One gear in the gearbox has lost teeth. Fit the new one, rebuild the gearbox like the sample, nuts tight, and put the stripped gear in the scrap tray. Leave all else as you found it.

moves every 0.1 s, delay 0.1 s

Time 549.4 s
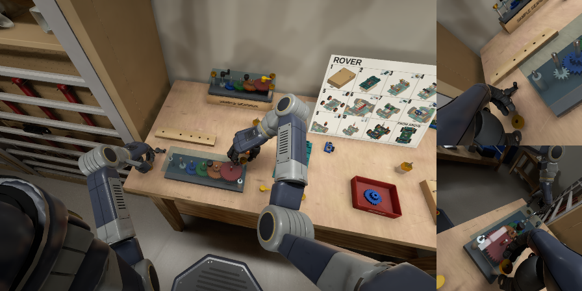C555 R520650341500600500401500486023t515528624i524565625m506567625r490541566l479539560e534616276 L433663343500600500478500402034t515477625i524429625m506428626r490460566l479461560e454632250 E512555

Rt500498500i500501500m500498500
Rt501507498i499496499m500497499r500500499l500500499
Rt502517495i499491498m500493497r500500497l500500497
Rt503524492i498488497m500490496
R500500499r500500497l501500497
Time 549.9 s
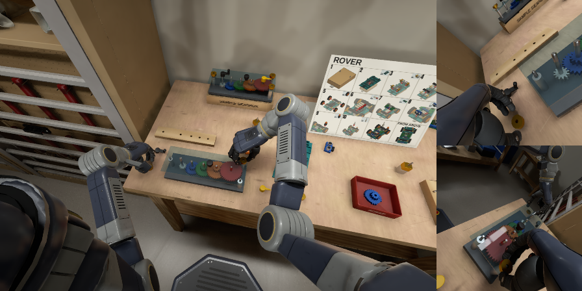C555 R520650341500600500401500486014t515533623i524562625m506561624r490541563l479539557e534616276 L433663343500600500478500402034t515477625i524429625m506428626r490460566l479461560e454632250 E512555

Rt502520493i498489496m499492497r500500497l501500497
R499499499500503500500i499489496
R499499499500507500500t502519493i499490497m500493498r500500497l500500498
R499499499500513500500t502518494i499491498m500494498l500500498
R499499499500519500500t502514496i498494499m500497499r500501497
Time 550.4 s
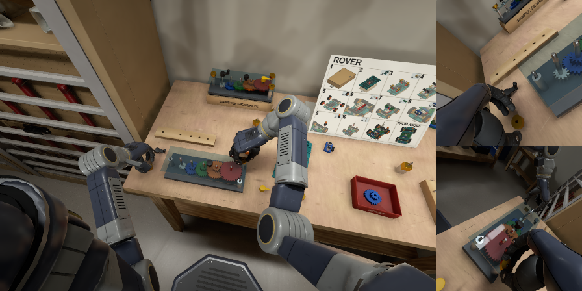C555 R520651341500600500400500497009t514535623i524559625m506559624r490541559l480539554e533617274 L433663343500600500478500402034t515477625i524429625m506428626r490460566l479461560e454632250 E512555

R499499499500519500500t502509497i499497499m500498499l500501498
R499499499501515500500t502506498i499498499m501500500r500501498
R498499500501510500500t502504499i499499499m500501500r500501498
Rt503502500i499500500r500501499l499501500
R499499499t503502500m500501501r500500501l499501501
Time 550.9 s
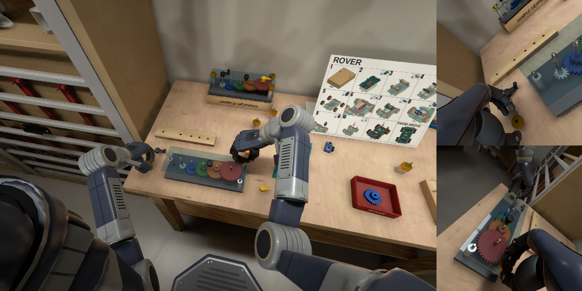C555 R519650341501600500402500521012t514533624i523560625m506560624r490542556l479540552e532621268 L433663344500600500478500402034t515477625i524429625m506428626r490460566l479461560e454632250 E512555

Rt502502500i500501500m500502501r500500503l499501502
Rt502501500r500499504l500500502
R500500499500503501500l500499503
R500500499500507501500r500499503
R500499499500513500500t500501499m500501500l500499502
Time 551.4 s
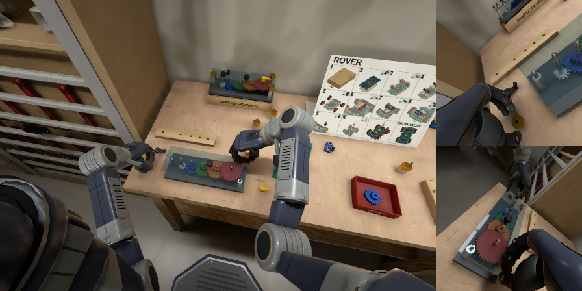C555 R519650341500600500403500526015t515531624i523561625m506562625r490541561l479540555e532621267 L433663343500600500478500402034t515477625i524429625m506428626r490460566l479461560e454632250 E512555

R500499499500519500500r500499502l500500502
R500500499500519500500r500500502
R500500499500515500500t501505499i500498500m500498500r500500501
R500500498500510500500t502512498i499495499m500495499r500500499l500500499
Rt503519494i499491497m500492497r500500497l500500498
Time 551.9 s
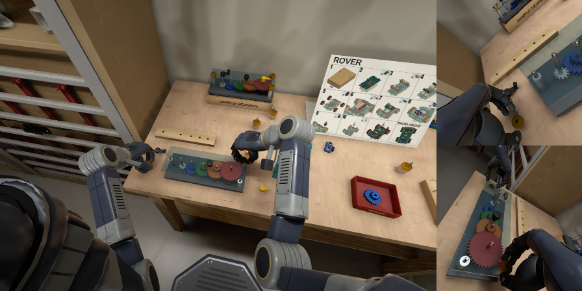C555 R519650341500600500415500553014t513532624i523560625m506562625r490541563l479540557e531624260 L433663344500600500478500402034t515477625i524429625m506428626r490460566l479461560e454632250 E512555

R500500499t504521493m500491496
Rt504514495i499494498m500494497r500500497l501501498
Rt505508498i499496499m500499500r500501497l501501498
Rt505509497i499494498m500499500l500501498
Rt505515495i498491497m500497499r500501498l500500498
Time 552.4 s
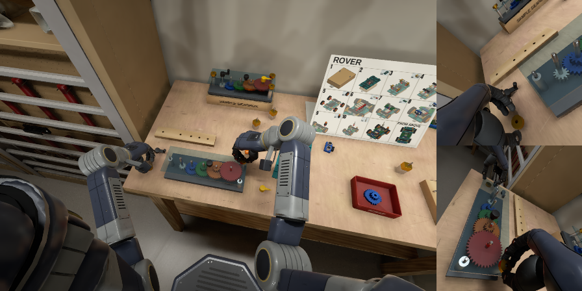C555 R520651341500600500416500554008t512535623i524560625m506557623r490542558l479541553e531624260 L433663343500600500478500402034t515477625i524429625m506428626r490460566l479461560e454632250 E512555

R498499498500500500500t505514496i498492498l500500498
R498500498500504500500t505513496m500498499r499501498l500501498
R498500498500508500500t505511497i499494498m500499500
R499500498500513500500t505508498i499496498m500501500e497503488
R499500498500517500500t506505499i500497499m500501501r500501500
R499500498500518499500t506503500i499498500m500502501r500500501
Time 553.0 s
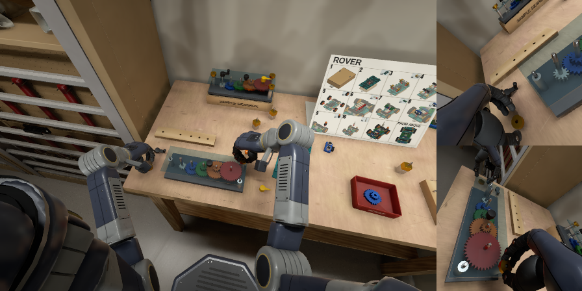C555 R520651341500600500425500566009t510535623i524559625m506558624r489543556l478542551e531626255 L433663343500600500478500402034t515477625i524429625m506428626r490460566l479461560e454632250 E512555

R499500498500518499500t506503500r500500502l500499501
R499500499501515500500t505502500i499499500r500499503l500499502
R499500499501510500500t506502500r500499503l500499503
R499500499500505500500m500501501r500499503l500499503
Rt505502500r500499503l500499503
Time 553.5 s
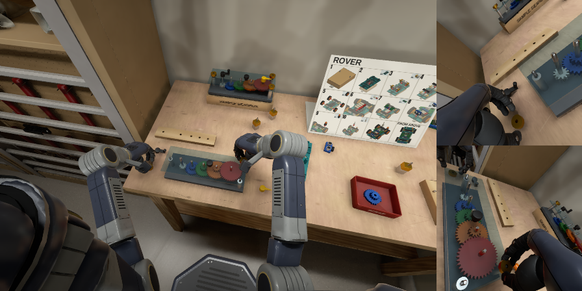C555 R520650342500600501445500584013t512532624i523560625m506559625r490542559l479541554e532628250 L433663344500600500478500402034t515477625i524429625m506428626r490460566l479461560e454632250 E512555

Ri500500499m500501500
Rt501503500r500499502l500499502
Rt501502500i501500500r500500501l500500501
Rt500501500i500500501r500500499l500500499
Rt500499500i500501501m500501501
Rt500498500i499502500m500502501
Rt500496500i500504500m500504501
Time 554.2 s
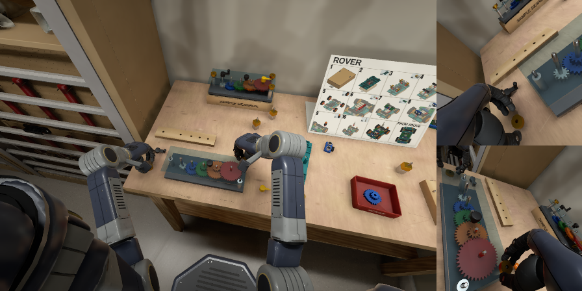C555 R519650342500600500446500584016t513530625i523561626m506561626r490541561l478540555e532628250 L433663344500600500478500402034t515477625i524429625m506428626r490460566l479461560e454632250 E512555

Rt501495500i500506500m500505500
Rt502490500i500509500m500509500r500500503l500500502
Rt502490500r500500504l500500503
Rt502491500l500499503
Rt501498499r500500502l500499502
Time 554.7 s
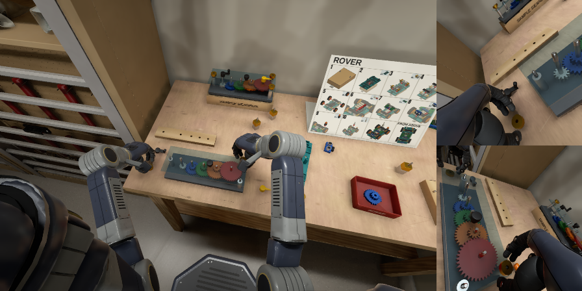C555 R519651341500600500446500584036t515519625i523570625m506571626r490541565l478539558e532628250 L433663344500600500478500402034t515477625i524429625m506428626r490460566l479461560e454632250 E512555

Rt500502499i501502500
Rt500504500i501502500
Ri501502500
Ri500502500
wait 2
Rt499505500i500496500m500494499
Rt499510500i500489500
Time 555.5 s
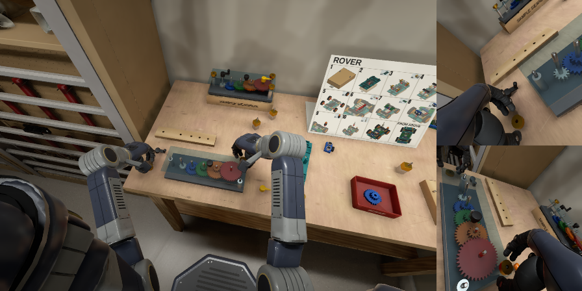C555 R520651342500600500446500584034t515522624i524572625m506571626r490541565l478539559e532628250 L433663344500600500478500402034t515477625i524429625m506428626r490460566l479461560e454632250 E512555

Rt500504500m500494499
Rt501498500i500495500m500495500
Rm500496500
Rt501503499i499499500m500501500
R501500499500501500500t502520495i498492498m500495497r500500499l501501499
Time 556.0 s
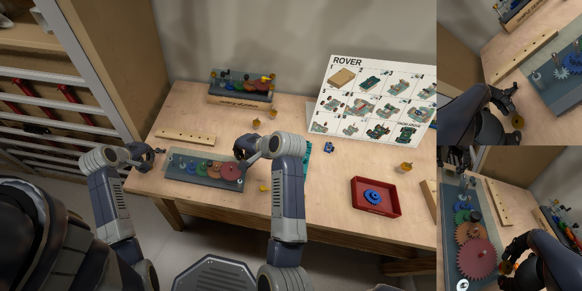C555 R520651342500600500446500584024t515524625i524563625m506563625r490541565l478539559e532628250 L433663344500600500478500402034t515477625i524429625m506428626r490460566l479461560e454632250 E512555

R501499499500505500500t504534488i498485495m500488494r500500497l501501498
R500500499500511500500t505536485i498483493m499486493l501501497
R499499500500517500500t503525490i498487495m499492497r500500497
R499498500501520500500t504526488i497487494m499491496r500500497l500500498
R500498501501517500500t506529486i497486494m500489495l500500498
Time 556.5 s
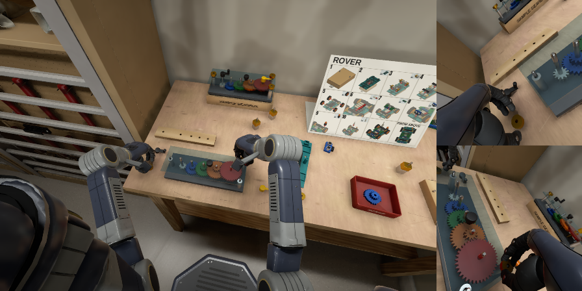C555 R519651341500600500463501593008t513535622i524557624m505559623r490541562l479540556e532629246 L433663344500600500478500402034t515477625i524429625m506428626r490460566l479461560e454632250 E512555

R500499501501512500500r500501497l500500498e495499496
R500498501501507500500t507530486i497484494m500486494r500501497l500500498
Rt507527488i496487495m500488495l500501498
Rt507522492i496490497m500491497r500501497l500501498
Rt507516495i497494498m500495498
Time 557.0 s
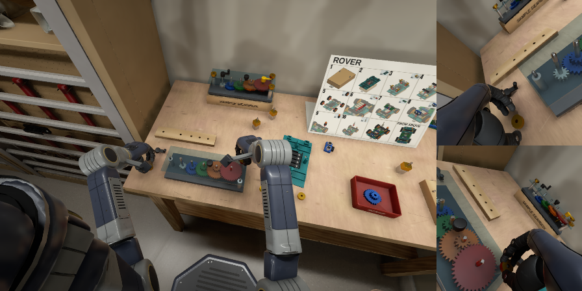C555 R519651341501600500477500597007t511535623i524556624m506558623r490542558l479540553e531628245 L433663344500600500478500402034t515477625i524429625m506428626r490460566l479461560e454632250 E512555

R501499500500501500500t506509498i499497499m500498500r500501498l500501499
R501499500500505500500t506506499i499498499m500499500r500501499
R501499500500511500500t505504499i499499499m501500500
R501500500501517500500t504503500i499499500m501501500r500500501
R501500499501520500500t503502500i500499500r500499502l500500501
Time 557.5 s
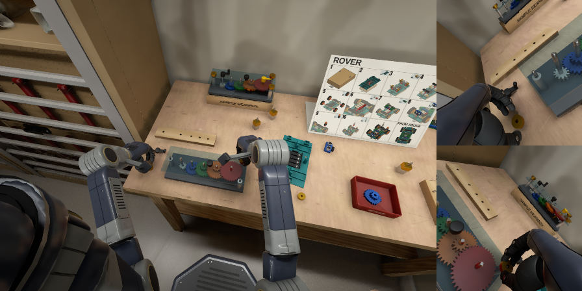C555 R520651341501600500489500599011t514533624i523558625m506559624r490543556l479542551e531628244 L433663344500600500478500402034t515477625i524429625m506428626r490460566l479461560e454632250 E512555

R501500499500517500500t503508498i499496499m500498499
R500500499500512500500t501509498
R500500499500506500500t500508498i499496499m500498500r500501499
Rt501508498i499496499m500498500l500500499
hold
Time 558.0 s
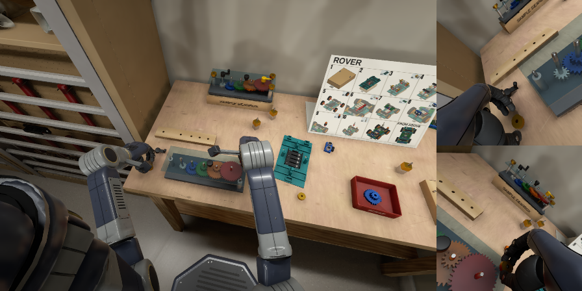C555 R520651341500600500512500599011t514533624i523558625m506560624r490543557l479542552e529628243 L433663344500600500478500402034t515477625i524429625m506428626r490460566l479461560e454632250 E512555

Rt501506498i500497499
Rt501504499i500498499m500499500r500499501l500500501
Rt501503499r500499502l500499502
Rt500502500i500501500m500499500
Rt500501500i500502500m500501500r500501500l500500499
Rt500499500i500503500m500502500r500501499l500500499
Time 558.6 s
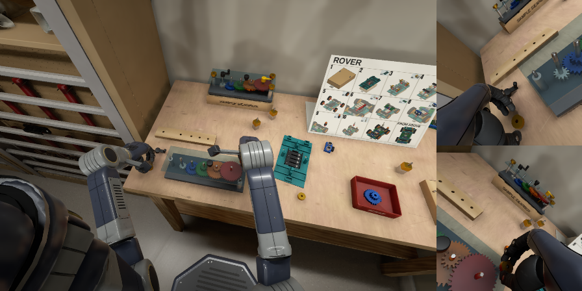C555 R520651342500600500512500599012t515532624i524559625m506560625r490542558l478541553e529628243 L433663344500600500478500402034t515477625i524429625m506428626r490460566l479461560e454632250 E512555

Rt500497500i499504500m500503500r500500499
Rt500496500i499505500m500504500
Rt500491500i500510500m500509500r500499503l501499502
Rt501489500r500499505l501499505
Rt501489500r500498506
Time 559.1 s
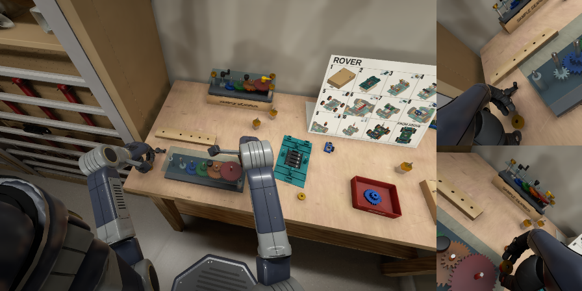C555 R520651341500600500512500599026t514527624i524568625m506568625r490542559l479540553e529628243 L433663344500600500478500402034t515477625i524429625m506428626r490460566l479461560e454632250 E512555

Rt501492500r500499505l500499505
hold
Rr500500502
Rl500500501
Rt500501500
hold
Rt500502500
Rt499503501
Rt499503501
R501498499t499503500
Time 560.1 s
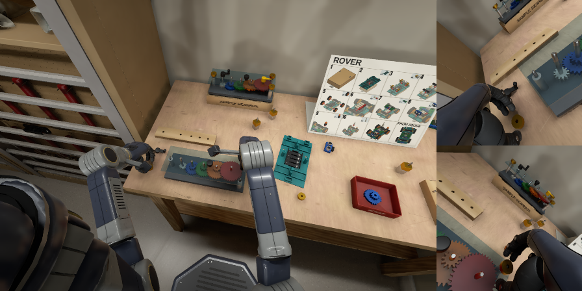C555 R520651341500600500512500599037t515519624i524571625m506571625r490541566l479539559e529628243 L433663344500600500478500402034t515477625i524429625m506428626r490460566l479461560e454632250 E512555

R501496499t500503500
R500493499t500503500
R500490499t500501500
R502489499
R505488497
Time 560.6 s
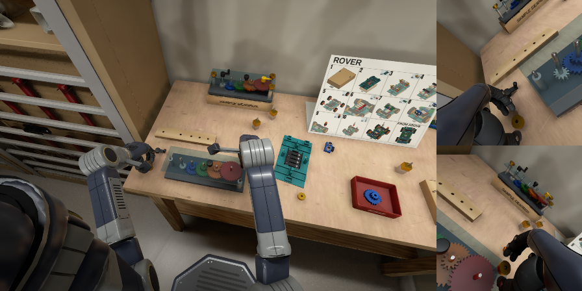C555 R520647341500600500512500599034t515522625i524571625m506571625r490541566l479539559e527627244 L433663344500600500478500402034t515477625i524429625m506428626r490460566l479461560e454632250 E512555

R510489494500498500500
R516491490500497500500
R525495486500496500500
R532500482500495500500
R536503480500494500500
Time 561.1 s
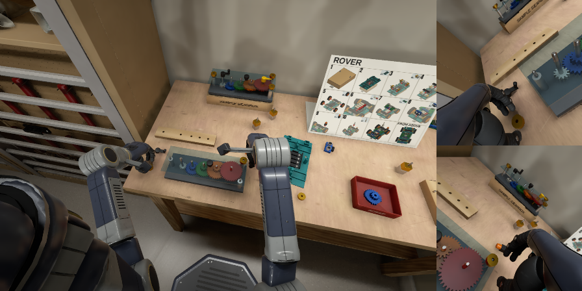C555 R529643337501600500507500600034t515522625i524571625m506571625r490541566l479539559e534630241 L433663344500600500478500402034t515477625i524429625m506428626r490460566l479461560e454632250 E512555

R537505479500493501500
R537505480500494501500
R536505481500494500500
R535505480500494500500
R535505479500494500500
